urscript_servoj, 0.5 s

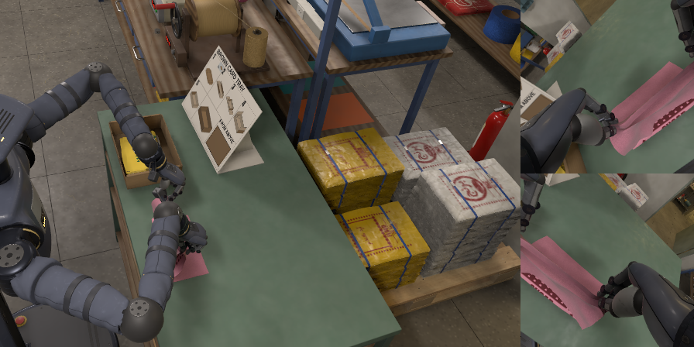R joints 97 46 -97 117 72 -73 66, 494 -133 973, -21 1 -98, 97 16 -21, 0, tips 16 40 125, 25 51 126, 4 49 125, -10 43 56, -22 42 51. L joints 101 35 -102 114 72 -72 77, 491 72 972, -21 -2 -98, -97 12 21, 0, tips 15 -38 125, 26 -48 125, 8 -50 126, -10 -43 56, -22 -42 51. Torso joints 677. Base. Camera 245 -1033 2270, 31 62 -72, 93 -34 11
servoj([1.6934, 0.8073, -1.6930, 2.0347, 1.2534, -1.2668, 1.1509]) # right
rq_move(255) # right
set_thumb([0.016, 0.040, 0.125]) # right
set_index([0.025, 0.051, 0.126]) # right
set_middle([0.004, 0.049, 0.125]) # right
set_ring([-0.010, 0.043, 0.056]) # right
set_little([-0.022, 0.042, 0.051]) # right
servoj([1.7641, 0.6111, -1.7751, 1.9907, 1.2575, -1.2603, 1.3487]) # left
rq_move(255) # left
set_thumb([0.015, -0.038, 0.125]) # left
set_index([0.026, -0.048, 0.125]) # left
set_middle([0.008, -0.050, 0.126]) # left
set_ring([-0.010, -0.043, 0.056]) # left
set_little([-0.022, -0.042, 0.051]) # left
set_torso([0.677])
set_base([0.000, 0.000, 0.0000])

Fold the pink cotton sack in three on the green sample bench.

servoj([1.6651, 0.7722, -1.6968, 1.9395, 1.2912, -1.2526, 1.0878]) # right
rq_move(254) # right
set_thumb([0.017, 0.066, 0.114]) # right
set_index([0.020, 0.038, 0.120]) # right
set_middle([0.005, 0.038, 0.119]) # right
set_ring([-0.010, 0.042, 0.056]) # right
set_little([-0.021, 0.042, 0.051]) # right
servoj([1.7300, 0.5883, -1.7756, 1.8921, 1.3059, -1.2405, 1.2695]) # left
set_thumb([0.018, -0.064, 0.114]) # left
set_index([0.020, -0.037, 0.120]) # left
set_middle([0.005, -0.039, 0.119]) # left
set_ring([-0.010, -0.042, 0.056]) # left
set_base([0.000, 0.000, -0.0003])
